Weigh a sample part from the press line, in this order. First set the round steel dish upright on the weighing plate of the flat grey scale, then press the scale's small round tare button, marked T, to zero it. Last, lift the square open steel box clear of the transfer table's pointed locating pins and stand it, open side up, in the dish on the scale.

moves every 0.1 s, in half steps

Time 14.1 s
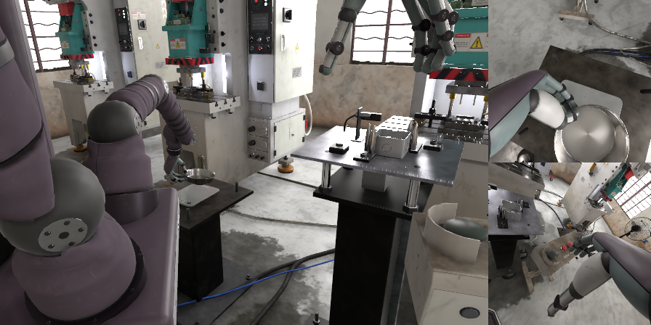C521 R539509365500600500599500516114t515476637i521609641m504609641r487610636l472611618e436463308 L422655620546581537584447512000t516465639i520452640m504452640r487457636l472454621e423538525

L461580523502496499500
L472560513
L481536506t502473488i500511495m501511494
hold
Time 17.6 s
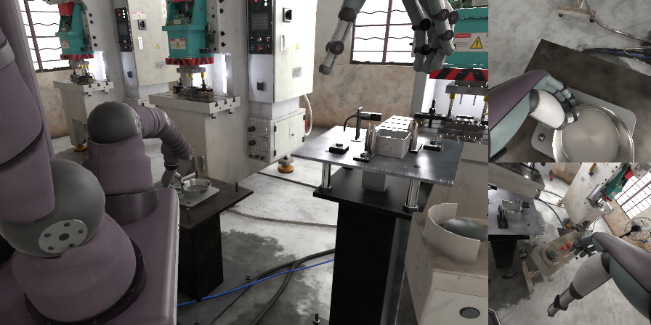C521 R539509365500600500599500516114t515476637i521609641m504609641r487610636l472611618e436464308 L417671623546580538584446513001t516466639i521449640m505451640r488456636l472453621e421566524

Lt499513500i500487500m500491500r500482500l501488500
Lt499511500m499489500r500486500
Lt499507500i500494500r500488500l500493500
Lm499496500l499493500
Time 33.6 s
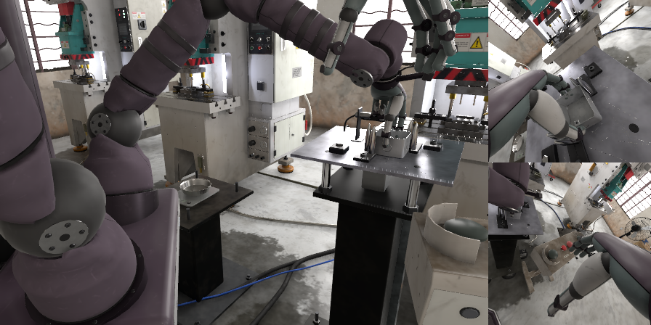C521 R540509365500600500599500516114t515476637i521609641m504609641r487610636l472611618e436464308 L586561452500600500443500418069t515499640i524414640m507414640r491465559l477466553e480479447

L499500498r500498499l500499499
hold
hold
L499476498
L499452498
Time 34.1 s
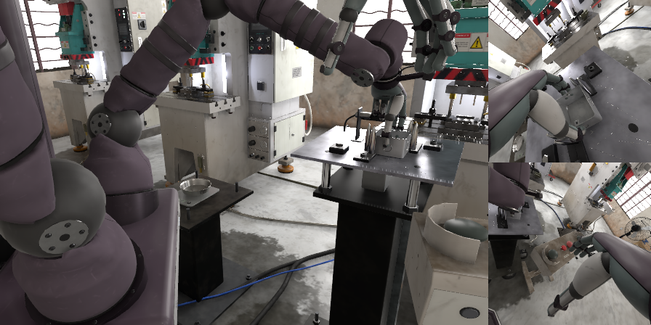C521 R540509365500600500599500516114t515476637i521609641m504609641r487610636l472611618e436464308 L586560452500600500443500418070t515499640i524414641m507414640r491463558l477465552e480479447

L499418498
L497394500
L497378503
L492376509
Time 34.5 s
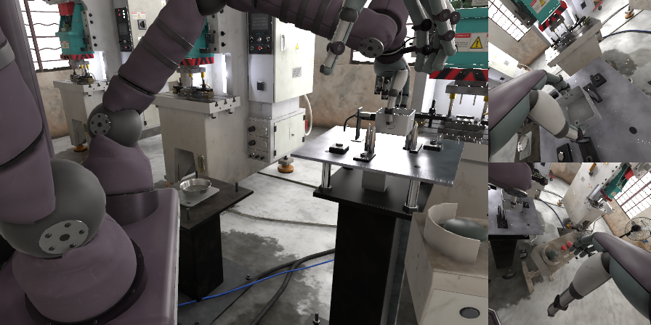C521 R540509365500600500599500516114t515476637i521609641m504609641r487610636l472611618e436464308 L586544452500600500443500418069t515499640i524414641m507414640r491463558l477465552e477477447

L474388528500496500500
L452410554500494500500
L426442582500490500500
L410472604501488502500
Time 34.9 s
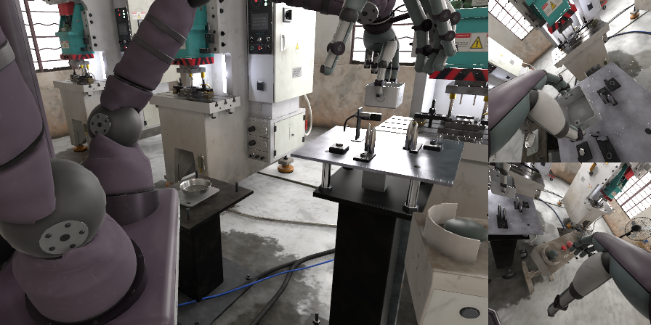C521 R540509365500600500599500516114t515476637i521609641m504609641r487610636l472611618e436464308 L579531461500600500446500416069t515499640i524414641m507414640r491463558l477465552e470472450

L399492613500488500500
L395502617498486501500
L393508618498486501500
L395516617498486501500
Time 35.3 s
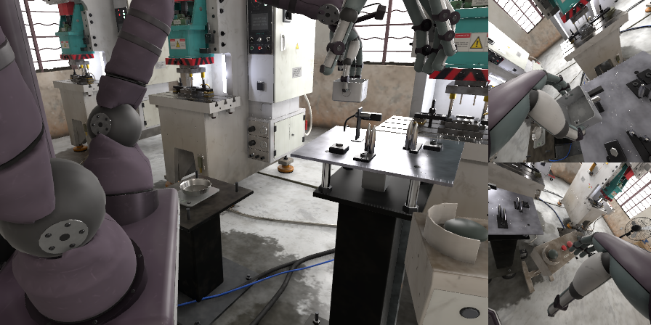C521 R540509365500600500599500516114t515476637i521609641m504609641r487610636l472611618e436464308 L563532479500600500452500412069t515499640i524414641m507414640r491463558l477465552e456467458

L396526615501486502500
L398534614501486502500
L398542611501486502500
L399548610500486500500
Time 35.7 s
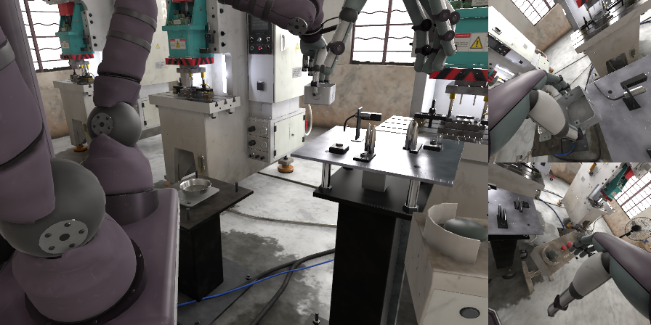C521 R540509365500600500599500516114t515476637i521609641m504609641r487610636l472611618e436464308 L545538499500600500459500409069t515499640i524414641m507414640r491463558l477465552e441464466

L401554609500488500500
L402558607500486500500
L405562605500486500500
L406566602500486500500
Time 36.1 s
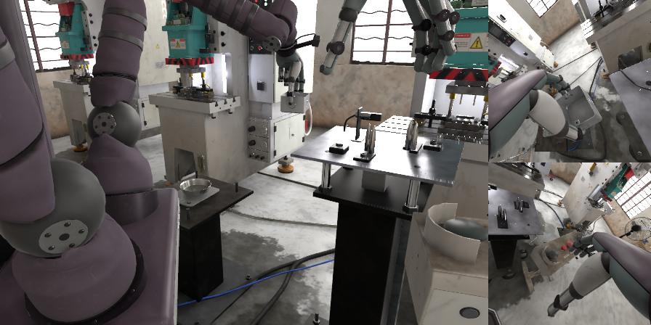C521 R540509365500600500599500516114t515476637i521609641m504609641r487610636l472611618e436464308 L532547514500600500465500406069t515499640i524414641m507414640r491463558l477465552e435464469

L406568602500486500500
L406572602500486500500
L407574601500488500500
L409576597500488500500
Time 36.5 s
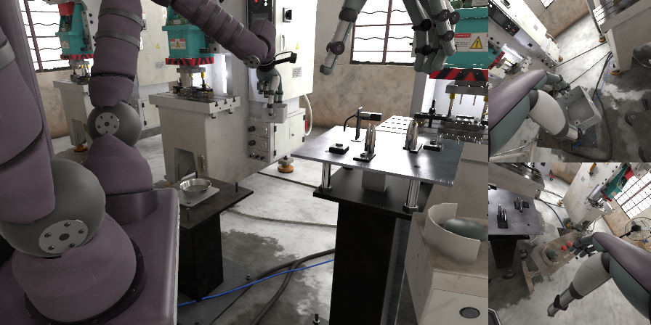C521 R540509365500600500599500516114t515476637i521609641m504609641r487610636l472611618e436464308 L518559530499600500472499404069t515499640i524414641m507414640r491463558l477465552e431464471

L409578597500488500500
L409578597502486499500
L410578598502486499500
L410576598502486499500
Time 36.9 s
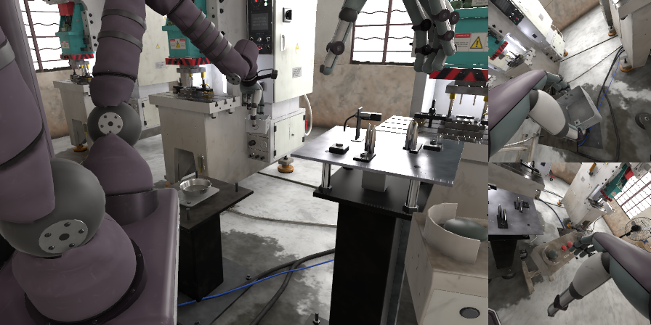C521 R540509365500600500599500516114t515476637i521609641m504609641r487610636l472611618e436464308 L504571546500600500479500402069t515499640i524414641m507414640r491463558l477465552e432466474

L410576598500486500500
L409578599500486500500
L410578601500486500500t502481499m499510499
L409578602502488499500
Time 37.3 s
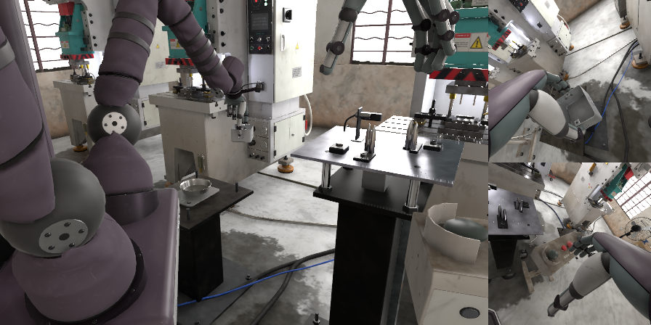C521 R540509365500600500599500516114t515476637i521609641m504609641r487610636l472611618e436464308 L491584562499600499486499401069t516499640i524414641m506414641r491463558l477465552e438469479

L410578601502488499500
L407578601502486499500
L407578598500486500500
L409580597500486500500
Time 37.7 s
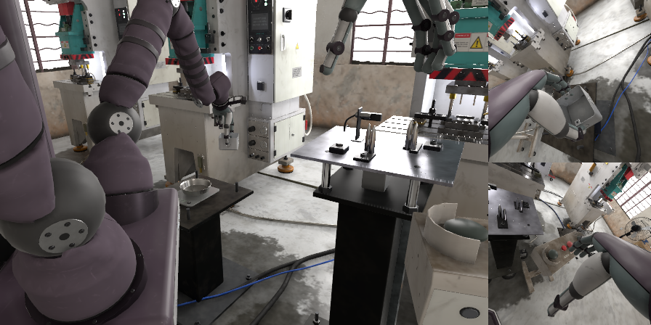C521 R540509365500600500599500516114t515476637i521609641m504609641r487610636l472611618e436464308 L477597578499600499493499400069t517499640i524414641m506415641r491463558l477465552e444477488

L410580595500488500500
L412582594502488499500
L412582594502488499500
L413582595503486497500
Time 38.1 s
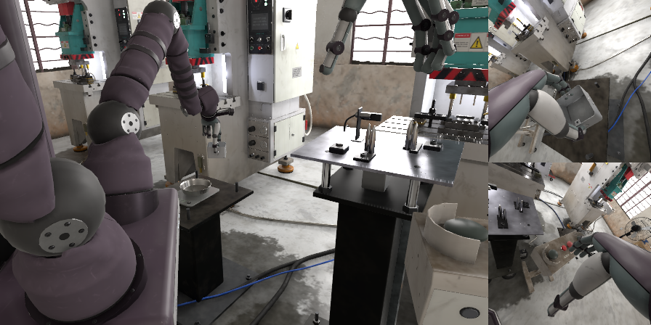C521 R539509365500600500599500516114t515476637i521609641m504609641r487610636l472611618e436464308 L463611593499600499500499400069t517499640i524414641m506415641r491463558l477465552e440488502

L415584594503486497500
L418588592502488499500t499481499
L422588588502490499500
L430586584502490499500
